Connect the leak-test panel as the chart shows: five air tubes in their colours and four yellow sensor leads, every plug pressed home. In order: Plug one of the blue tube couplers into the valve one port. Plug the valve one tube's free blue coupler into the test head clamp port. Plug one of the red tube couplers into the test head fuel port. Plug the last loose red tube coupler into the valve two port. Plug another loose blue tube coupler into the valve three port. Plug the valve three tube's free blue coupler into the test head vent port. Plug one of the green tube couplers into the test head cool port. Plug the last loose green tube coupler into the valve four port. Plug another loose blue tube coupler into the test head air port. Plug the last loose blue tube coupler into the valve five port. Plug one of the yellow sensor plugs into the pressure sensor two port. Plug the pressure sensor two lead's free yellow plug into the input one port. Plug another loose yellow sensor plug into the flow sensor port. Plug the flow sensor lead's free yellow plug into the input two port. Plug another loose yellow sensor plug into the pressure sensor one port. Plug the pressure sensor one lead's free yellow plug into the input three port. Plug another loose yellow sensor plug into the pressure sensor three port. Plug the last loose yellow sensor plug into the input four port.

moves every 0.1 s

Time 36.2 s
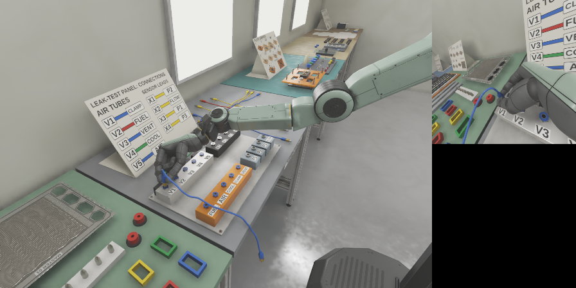C533 R460620388478552417404506529000t521544648i522569650m508554576r486552568e581568407

R500507500
R500500500
hold
hold
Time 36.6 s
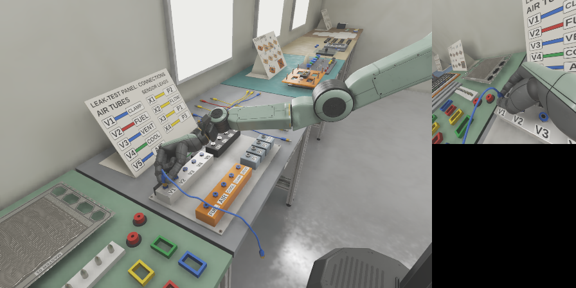C533 R460621388479552417404506529000t521544648i522569650m508554576r486552568e581568407

hold
Rt503525491
hold
hold
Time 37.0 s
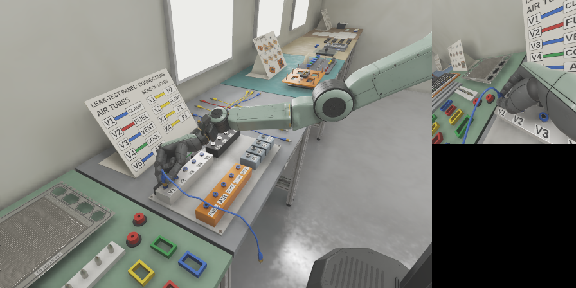C533 R460621388479552417404506529000t521544648i522569650m508554576r486552568e581568407

hold
hold
hold
hold
